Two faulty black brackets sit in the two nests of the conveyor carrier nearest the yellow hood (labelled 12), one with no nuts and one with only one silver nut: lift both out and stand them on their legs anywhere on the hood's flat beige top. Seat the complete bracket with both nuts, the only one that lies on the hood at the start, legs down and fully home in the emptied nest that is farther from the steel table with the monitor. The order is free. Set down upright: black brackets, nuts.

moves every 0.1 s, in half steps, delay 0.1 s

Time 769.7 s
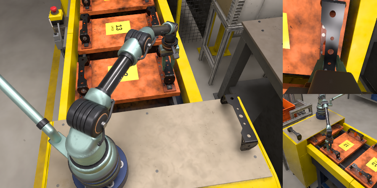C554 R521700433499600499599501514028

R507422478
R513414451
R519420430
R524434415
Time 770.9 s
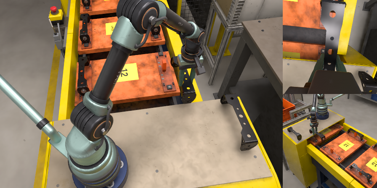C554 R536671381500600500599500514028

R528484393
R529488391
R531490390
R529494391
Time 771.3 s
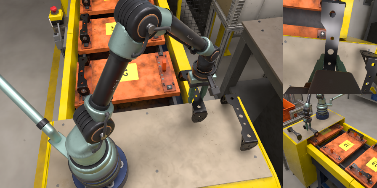C554 R542668358500600500599500514028

R531498393
R529502400
R522512428
R513520457
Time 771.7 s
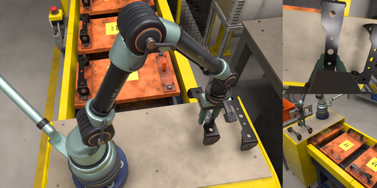C554 R547669339499600500599501514028

R506516479
hold
hold
hold
R502514499
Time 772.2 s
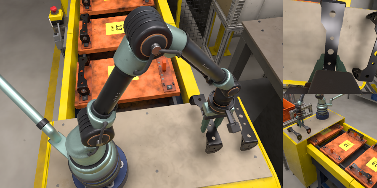C554 R548671336499600500599501514028

R502528499
R502532499
R501524502
R501512502
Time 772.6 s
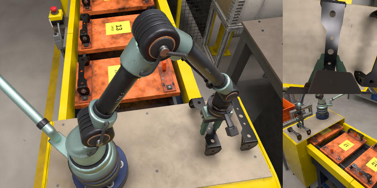C554 R548677336499600500599501514028

hold
hold
R500498500500500500500
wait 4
R500500500500500500532
hold
hold
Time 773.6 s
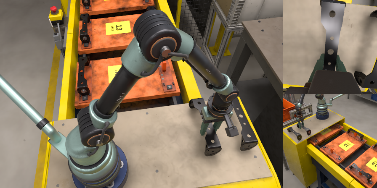C554 R548677336499600500599501514040

hold
hold
hold
hold
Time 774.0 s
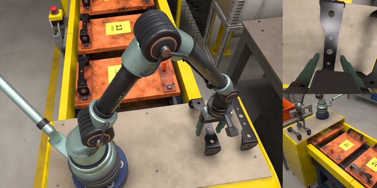C554 R548677336499600500599501514060

hold
R500474500
R498444501
R500414503
R498400504
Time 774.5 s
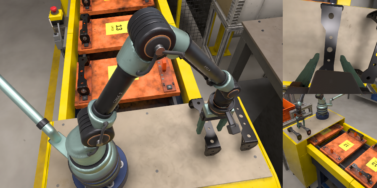C554 R548669336499600500599501514060

R500410503
R500434500
R502464499
hold
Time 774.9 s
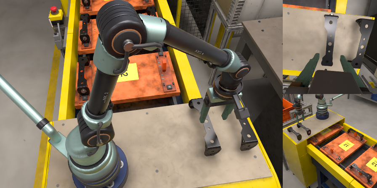C554 R548652337500600500599500514060

hold
hold
R500500500
hold
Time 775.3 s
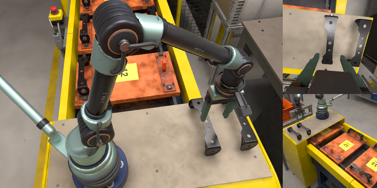C554 R548652337499600500599501514060

hold
hold
hold
hold
